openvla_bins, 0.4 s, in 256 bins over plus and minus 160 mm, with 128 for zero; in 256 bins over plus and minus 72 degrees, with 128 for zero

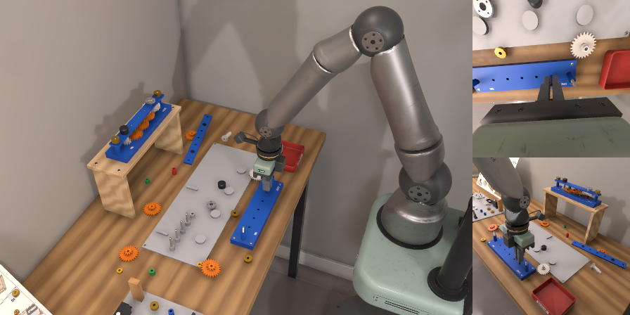R 88 78 1365, 1 74 68, 38 -63 68, 5. Camera 1025, -2 -74 -67

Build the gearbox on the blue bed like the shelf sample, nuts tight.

128 133 132 128 128 128 0
